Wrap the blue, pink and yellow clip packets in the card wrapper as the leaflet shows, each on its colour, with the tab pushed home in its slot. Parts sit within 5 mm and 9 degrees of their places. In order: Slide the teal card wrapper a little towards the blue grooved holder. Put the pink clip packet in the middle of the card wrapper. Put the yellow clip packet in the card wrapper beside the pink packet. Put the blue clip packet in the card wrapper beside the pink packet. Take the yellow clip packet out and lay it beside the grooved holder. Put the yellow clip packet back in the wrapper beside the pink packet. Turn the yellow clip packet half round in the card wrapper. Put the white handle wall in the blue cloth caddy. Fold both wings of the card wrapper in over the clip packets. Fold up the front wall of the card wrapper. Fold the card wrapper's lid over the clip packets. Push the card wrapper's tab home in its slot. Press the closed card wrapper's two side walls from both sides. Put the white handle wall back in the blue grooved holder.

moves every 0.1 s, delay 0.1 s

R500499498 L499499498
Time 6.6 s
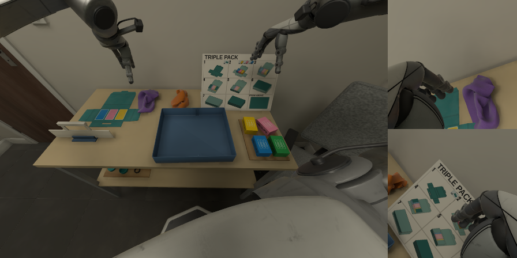C551 R566557382501600499465501594104t509490633i525612635m507613635r489613631e625492283 L440566377499600499536499407104t509510633i525388635m506387635r489387631e383525297

R500496498 L499496498
R499489498e501493503 L499489499e501492501
R499480498e501484504 L500481499e501483501
R500476498e501479504 L500476498e501478501
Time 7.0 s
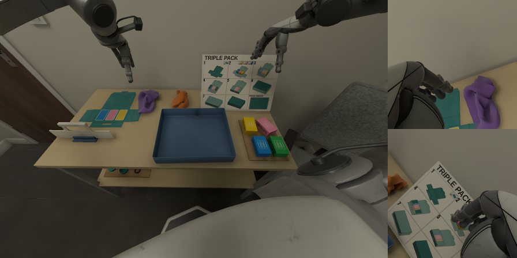C551 R566556381500600499465501594104t509490633i525612635m507613635r489613631e625493283 L440565377499600499536499407104t509510633i525388635m506387635r489387631e383526297

R500477498e500480504 L499478498e501480501
R500482499e500483504 L499483499e500484501
Re501491504 L499491499
hold
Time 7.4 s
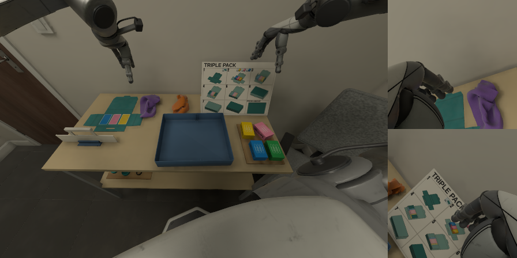C551 R566557382501600499465501594104t509490633i525612635m507613635r489613631e625492284 L440566378499600499536499407104t509510633i525388635m506387635r489387631e383525297

R499499498
hold
hold
hold
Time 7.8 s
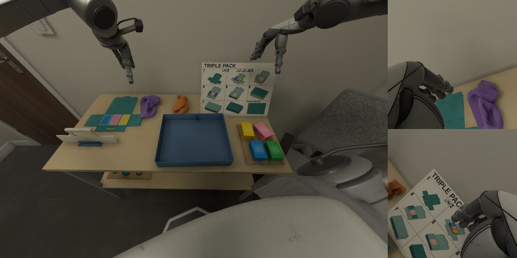C551 R566557382501600499465501594104t509490633i525612635m507613635r489613631e625492283 L440566377499600499536499407104t509510633i525388635m506387635r489387631e383525297

R500499498 B501504497
B503513491
B506523485
B509532478
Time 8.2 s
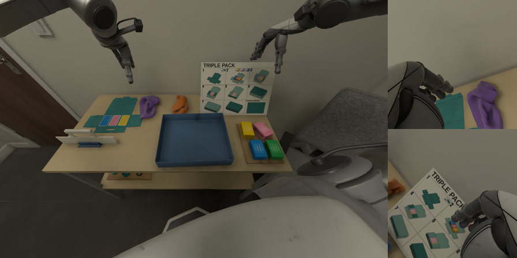C551 R566557381500600499465501594104t509490633i525612635m507613635r489613631e623492283 L439565377499600499536499407104t509510633i525388635m506387635r489387631e381525296

L496500498 B512540472
B514548467
B516555463
B518560459
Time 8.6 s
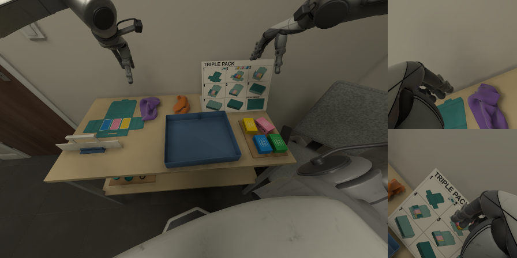C551 R566557382500600499465501594104t509490633i525612635m507613635r489613631e624492284 L440566378499600499536499407104t509510633i525388635m506387635r489387631e382525297

B520564456
B520566455
B520567454
B520566454
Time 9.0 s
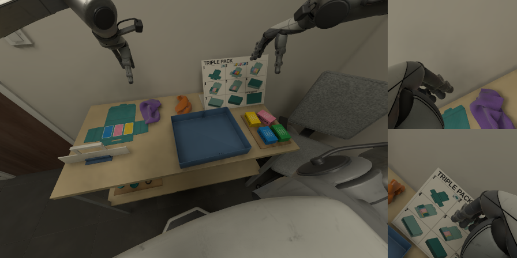C551 R566557382500600499465501594104t509490633i525612635m507613635r489613631e628492286 L440566378499600499536499407104t509510633i525388635m506387635r489387631e385525295

B520564456
B518560459
B516555462
B514549466
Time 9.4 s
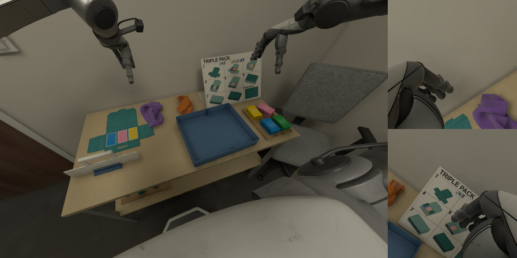C551 R567557382501600499465501594104t509490633i525612635m507613635r489613631e628492285 L440566378499600499536499407104t509510633i525388635m506387635r489387631e386525296

B512542471
B510533478
B507524484
B504513491
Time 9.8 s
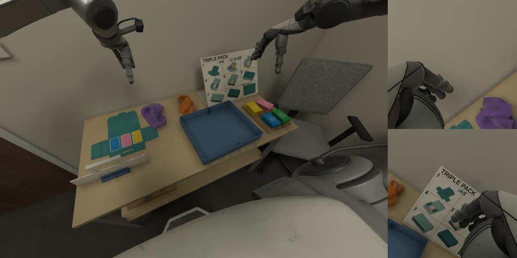C551 R567557382501600499465501594104t509490633i525612635m507613635r489613631e626492283 L441566378500600499536499407104t509510633i525388635m506387635r489387631e384525297

hold
hold
hold
hold
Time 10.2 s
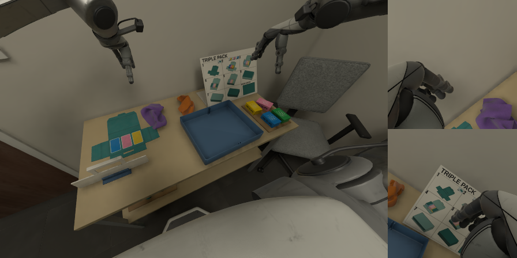C551 R566557382500600499465501594104t509490633i525612635m507613635r489613631e624492283 L440565377499600499536499407104t509510633i525388635m506387635r489387631e382525297

hold
hold
hold
hold
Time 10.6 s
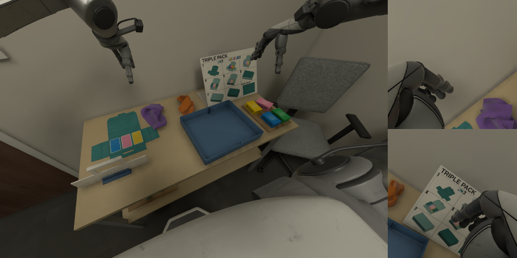C551 R566557382501600499465501594104t509490633i525612635m507613635r489613631e625492283 L440566378499600499536499407104t509510633i525388635m506387635r489387631e383525297

hold
L500500498500500499500
L503502497499500496500
L508505495498499492500
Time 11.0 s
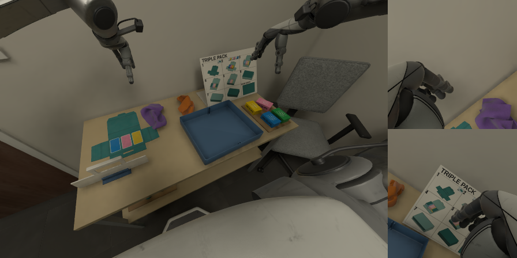C551 R566557382500600499465501594104t509490633i525612635m507613635r489613631e625492283 L441566377502600498536498407104t509510633i525388635m506387635r489387631e383526297

L513508493497499488500e497509500
L519510490496499484500e496511499
L524510488495497478500e494516499
L529508485493495473500e493521499
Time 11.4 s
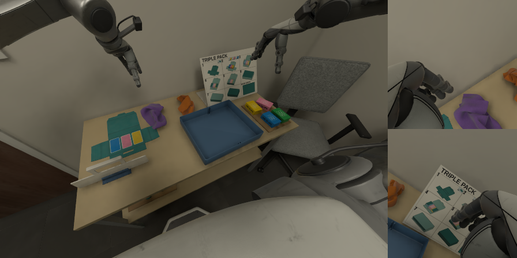C551 R566557382500600499465501594104t509490633i525612635m507613635r489613631e625492283 L452570373529595492537481409104t509510633i525388635m506387635r489387631e381530297

L532504484491494469500e492524498
L533500483488492465500e491527496
L533493482485490460500e489530494
L531484484482487457500e489534493
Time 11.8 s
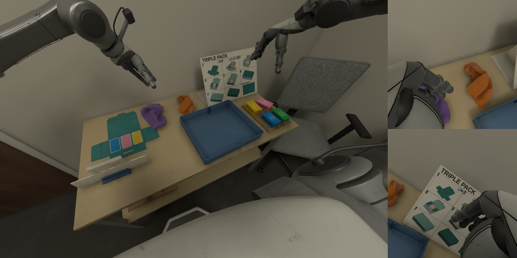C551 R566557382500600499465501594104t509490633i525612635m507613635r489613631e625492283 L466568367568571484531452418104t509510633i525388635m506387635r489387631e377540295

L525474487479485454500e489536491
L516468492475483451500e488539488
L503461499471481449500e488541485
L488458507466479447500e489544483
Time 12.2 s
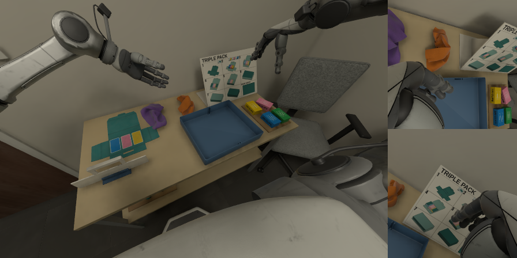C551 R566557382500600499465501594104t509490633i525612635m507613635r489613631e625492283 L475551365599507492501415447104t509510633i525388635m506387635r489387631e372554290

L473457515463479445500e490543481
L460463522460480444500e492544480
L450469527459482444500e495542481
L445478529458484444500e498541482
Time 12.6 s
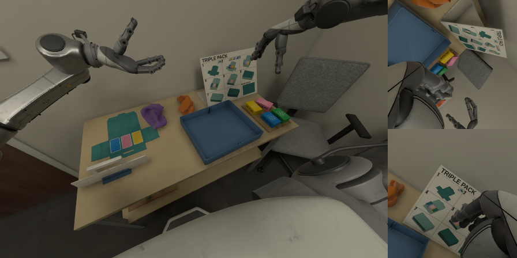C551 R566557382500600499465501594104t509490633i525612635m507613635r489613631e625492283 L457532378573442536441420490104t509510633i525388635m506387635r489387631e368570282

L448488529459486446500e501538485
L457500528459488448500e505535489
L472515525458491452500e509532493
L490533521455493458500e512528497
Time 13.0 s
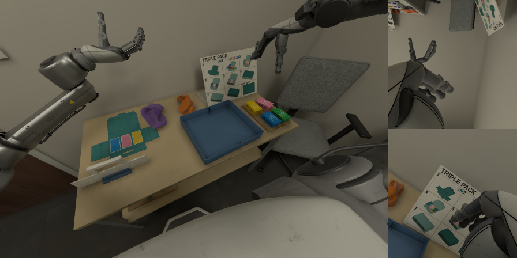C551 R566557382501600499465501594104t509490633i525612635m507613635r489613631e625492283 L436533393517446582402482509104t509510633i525388635m506387635r489387631e369582277

L509554516452495466500e513524501
L522571508450497475500e511519502
L525587497448498484500e507512501
L514594486447496490500e500503497
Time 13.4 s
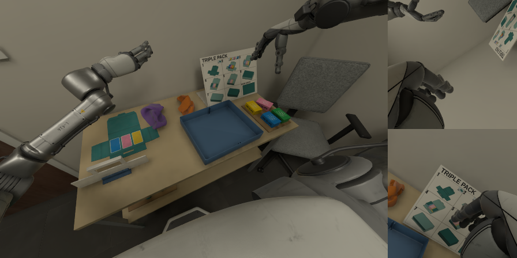C551 R566557382500600499465501594104t509490633i525612635m507613635r489613631e625492283 L442572396501520598403525496104t509510633i525388635m506387635r489387631e373591277

L496593475448495495500e491493493
L478582466450494498500e484485490
L467566461455493499500e481481487
L464546459461493498500e481478487
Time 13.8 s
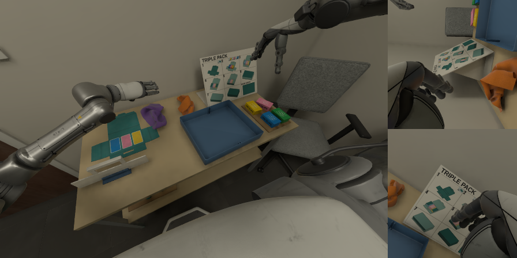C551 R566557382501600499465501594104t509490633i525612635m507613635r489613631e625492284 L435605382496573568406519473104t509510633i525388635m506387635r489387631e367588272

L464530459466494497500e482478486
L467519459470495497500e483479487
L471511461474496497500e485481488
L476505464478497497500
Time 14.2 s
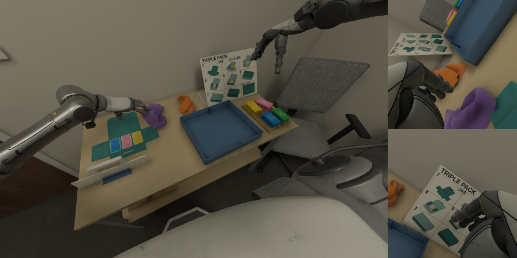C551 R566557382500600499465501594104t509490633i525612635m507613635r489613631e625492284 L421616363495595531409509460104t509510633i525388635m506387635r489387631e360580265

L480500468481498497500
L485498472484499497500
L489497477487499498500
L491497483491499498500
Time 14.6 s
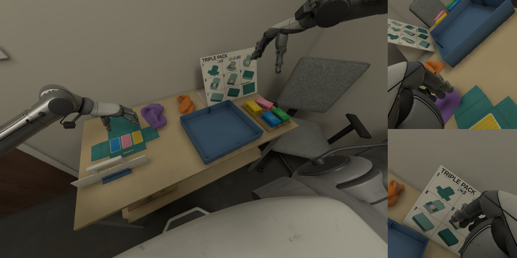C551 R566557382500600499465501594104t509490633i525612635m507613635r489613631e625492284 L415617349499600507410502456104t509510633i525388635m506387635r489387631e356574260

L494497488494499499500
L497498494496500499500
L499498498
hold
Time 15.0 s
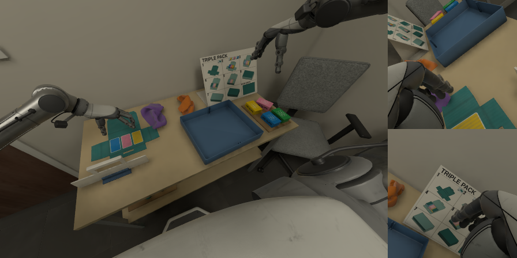C551 R566557382501600499465501594104t509490633i525612635m507613635r489613631e625492284 L414616346500600501410501456104t509510633i525388635m506387635r489387631e355573259

hold
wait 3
L500498498
hold
hold
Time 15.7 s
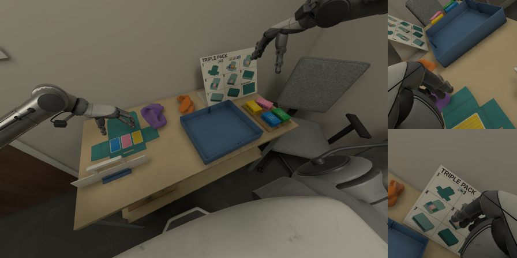C551 R566557382501600499465501594104t509490633i525612635m507613635r489613631e625492284 L414616346500600501410501456104t509510633i525388635m506387635r489387631e355573259

hold
L496510503
L491522509
L488534514
L486541517501500500500
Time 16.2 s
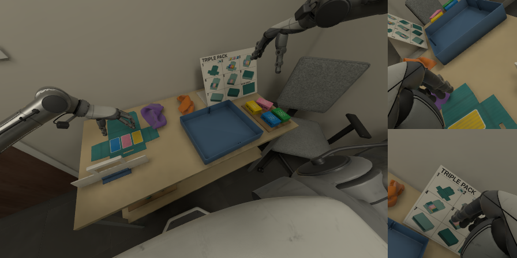C551 R566557382501600499465501594104t509490633i525612635m507613635r489613631e625492284 L411624349501600501410501456104t509510633i525388635m506387635r489387631e357577261

L487541516
L489537514
L493531508501499501500
L496524503
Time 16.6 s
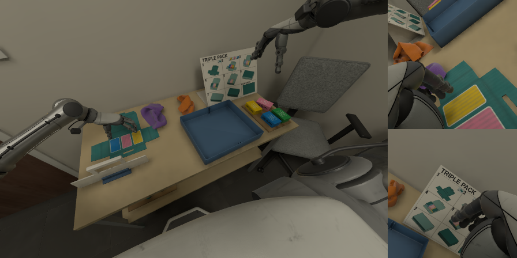C551 R566557382501600499465501594104t509490633i525612635m507613635r489613631e625492283 L406639355501600501410501456104t509510633i525388635m506387635r489387631e362585264

L499517500
L500510499
L500504499
hold
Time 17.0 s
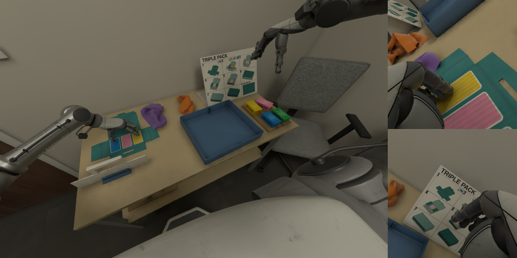C551 R566557382501600499465501594104t509490633i525612635m507613635r489613631e625492284 L406645356501600502410501455104t509510633i525388635m507387635r489387631e362587264

hold
L502502494
L505502488
L507502484
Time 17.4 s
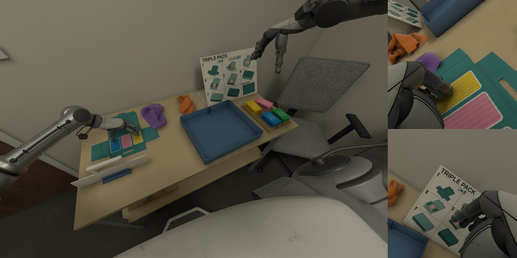C551 R566557382501600499465501594104t509490633i525612635m507613635r489613631e625492284 L406645355501600502411502455104t509510633i525388635m506387635r489387631e362588262

L507502483
L507502484
L507502485m501501501
L504502490
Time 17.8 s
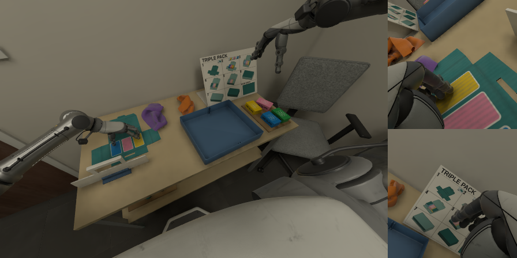C551 R566557382501600499465501594104t509490633i525612635m507613635r489613631e625492284 L409645349500600503411502455104t509510633i525388635m506387635r489387631e360588258

Lm502501501
hold
Lm502502501
hold
R500500499
R501502500499501501500
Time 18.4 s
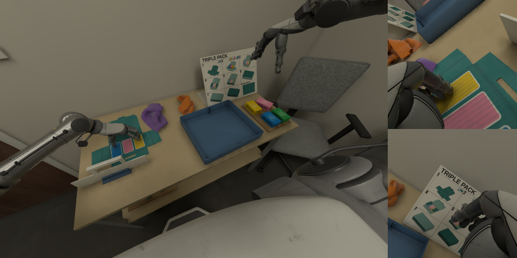C551 R566557382501600499465501594104t509490633i525612635m507613635r489613631e625492284 L410645348501600503411502455104t509510633i525388635m506386635r489387631e360588257

R502506501498502502500e508511508
R503510503498503504500e512519512 Lm502503501
R502514505497504505500e514525515
R501519506495505505500e515531519
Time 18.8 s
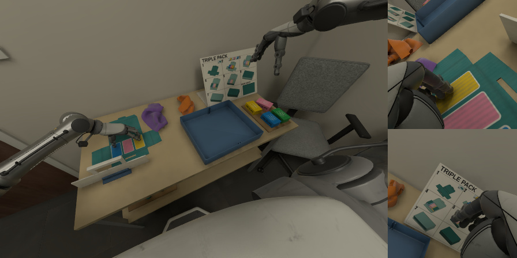C551 R567561383496600496468502595104t509490633i525612635m507613635r489613631e629499288 L410646348501600503411502455104t509510633i525388635m506387635r489387631e360588257

R498524508494506506500e515537524
R494529510493506507500e514542528 Lm502503500
R489533510493506507500e511547533
R481537510492506506500e507551537
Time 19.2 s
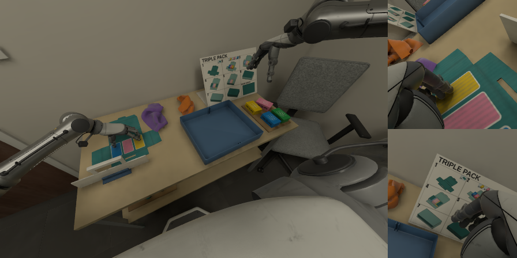C551 R565572387486598487476509597104t509490633i525612635m507613635r489613631e635515298 L410646348501600503411502455104t509510633i525388635m507387635r489387631e360588257

R471539510491505505500e499554543 Lm502503501
R464543509490504504500e492556546
R454541508491503503500e483555550
R446540506491502501500e475551551 Lt500499500m501503501
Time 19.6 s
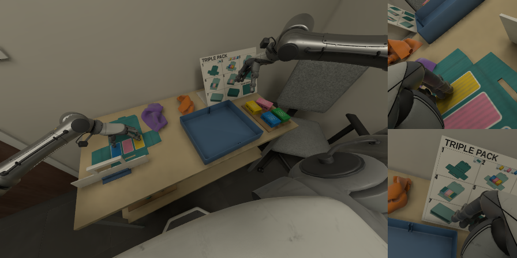C551 R552589391478594475482521596104t509490633i525612635m506613635r489613631e632537317 L410645348501600503411502455104t509511633i525388635m507387635r489387631e360588257

R438539502492501500500e464547552
R430535498493500498500e456544552 Le500499503
R425531494495499496500e448539550
R423525489497498495500e442531546
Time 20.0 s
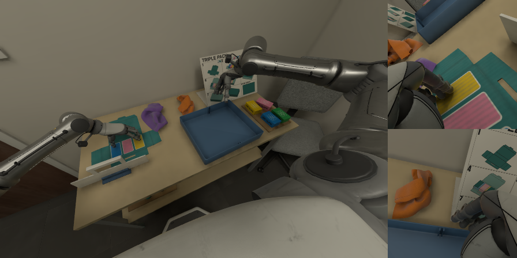C551 R525605391478590463483534593104t509490633i525612635m506613635r489613631e614555338 L410646347501600502411502455104t509511633i525388635m507387635r489387631e359587257

R423522485499498494500e438526541 L500502497t500498501m500503501
R425516481501497493500e434520536
R428512478503497493500e433515530 Lt500498500m500503501
R432508476505497493500e433510525
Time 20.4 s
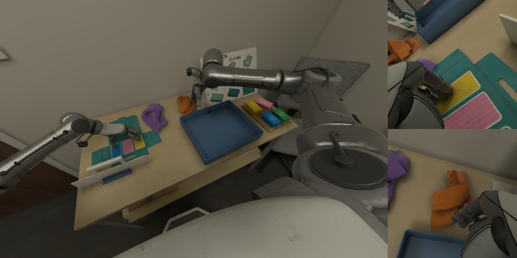C551 R494615385489591461483537591104t509490633i525612635m506613635r489613631e587564353 L410646347501600502411502455104t509510633i525388635m507387635r489387631e360588257

R439506475506496494500e437506519
R445503475506497495500e441502513 Lt500498500m500504501
R452501476507497495500e446500509
R460500477507497496500e452499505 Lt500497501
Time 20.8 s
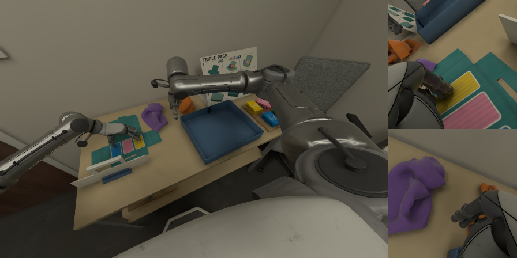C551 R469617375499595468482531593104t509490633i525612635m506613635r489613631e562565360 L411646347501600502411502455104t509509632i525388635m507386635r489387631e360588257

R467499480507498497500e460500502
R475498484506498498500e469498501 Lt500497501m500505501
R483500488504498499500e477499500
R490499493502499499500
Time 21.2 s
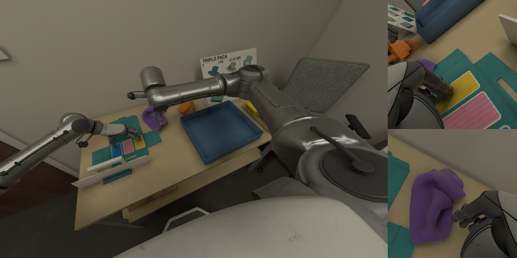C551 R456617368505597478480523595104t509490633i525612635m506613635r489613631e549564361 L411645347501600502411502455104t509509633i525388635m507386635r489387631e360587257

R496498496501500500500
hold
hold
hold
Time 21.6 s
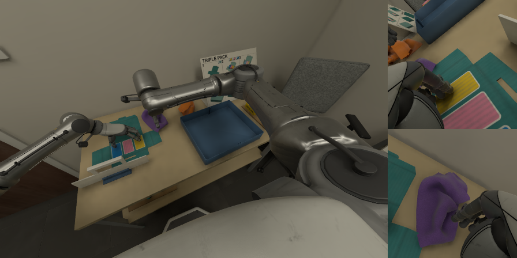C551 R454617367505598479480522596104t509490633i525612635m506613635r489613631e547564361 L411646347501600502410502455104t509509633i525388635m507387635r489387631e360588257

Lm500506500
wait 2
Lm500504501
R501499499
hold
Lm500503501
hold
R501506500
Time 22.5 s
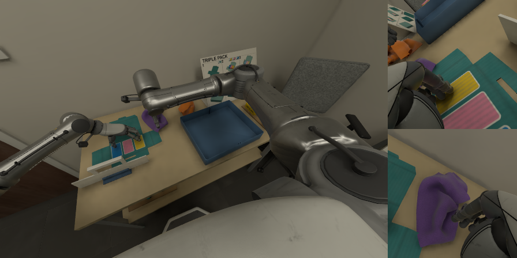C551 R454617367505598479480522596104t509490633i525612635m506613635r489613631e547564361 L411646347501600502410502456104t509508633i525388635m507388635r489387631e360588257

R501515500
R501526499 Lm500503501
R501533499
R501535500 Lm500502501
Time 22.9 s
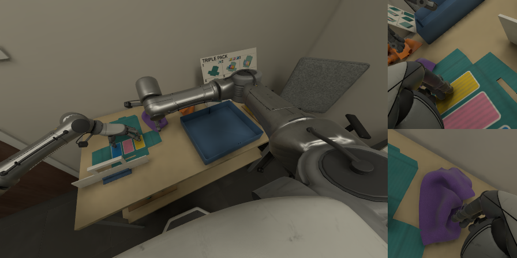C551 R454627367505598479480522596104t509490633i525612635m506613635r489613631e547570359 L410646347501600502410502456104t509508633i525388635m507388635r489387631e360588257

R501533500e499517496
R501526500
R501518500
R501513500
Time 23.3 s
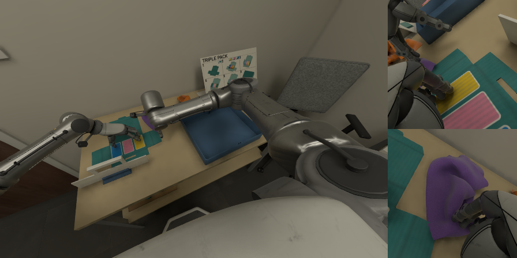C551 R454639367505598479480522596104t509490633i525612635m506613635r489613631e547576358 L410646347501600502410502455104t509508633i525388635m507388635r489387631e360587257

R501511499 Lm499501501
R501507499
hold
hold
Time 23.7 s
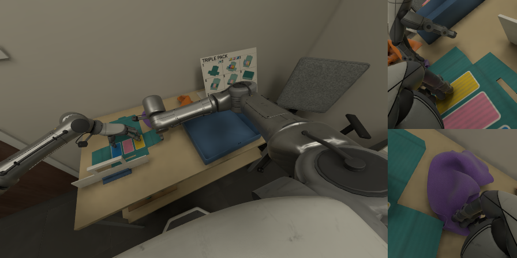C551 R454642367505598479480522596104t509490633i525612635m506613635r489613631e547578357 L410646347501600502410502456104t509508633i525388635m506388636r489387631e360587257

R501500500 Lm500501501
R503501503
R505502506
R507502509 Lm500500501
R507501510
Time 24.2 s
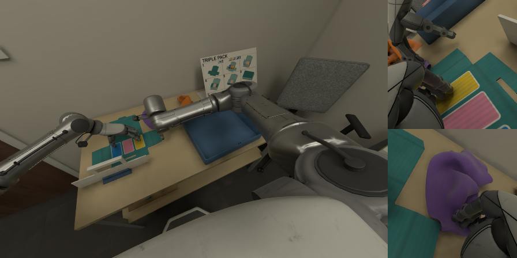C551 R455642369505598479480521596104t509490633i525612635m507611635r489613631e549578358 L410646347501600503410502456104t509508633i525388635m506388636r489387631e360588257

R508501511
R507501511m500502500 Lm500500499
R508501511 Lm500500499
R508501510
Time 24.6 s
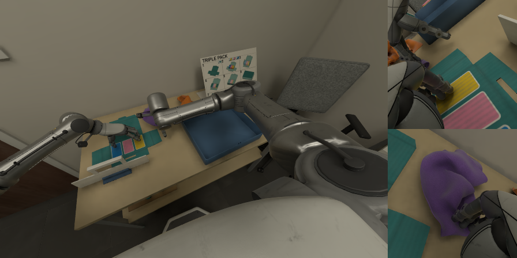C551 R458642373505598479480521596104t509490633i525612635m507612635r489613631e551577358 L410646347501600502410502455104t509508633i525388635m506388635r489387631e360588257

R505501507m499503500
Lm500500501
hold
hold
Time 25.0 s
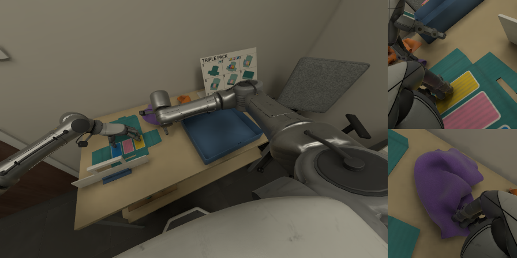C551 R459642376505598479480521596104t509490633i525612635m506612635r489613631e552577358 L410646347501600502410502455104t509508633i525388635m506388635r489387631e360587257

R502490499 L501492499
R502478499m500503501e500485504 L500481498
R505468500501498500500m500500501 L493471495500500498500t500501500
R510463501503496501500m500498500 L483467489500501495500t500503500
